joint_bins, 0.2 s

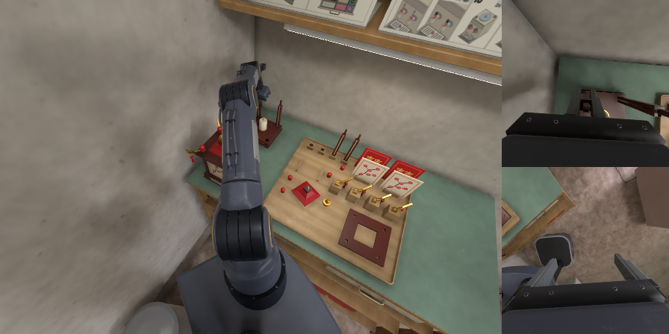R joints 27 1 0 83 -18 87 -28, 342 -464 417, 0 0 -100, 0 -100 0, 110. L joints 61 57 6 34 -3 51 -32, 446 792 133, 36 21 -91, 51 -86 0, 16. Torso joints 551. Base. Head 62 55. Camera 5 64 794, 27 51 -82, 88 -47 0

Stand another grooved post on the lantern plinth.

128 128 128 128 128 128 128 255 128 128 127 125 128 132 129 92 128 128 128 128 128 128
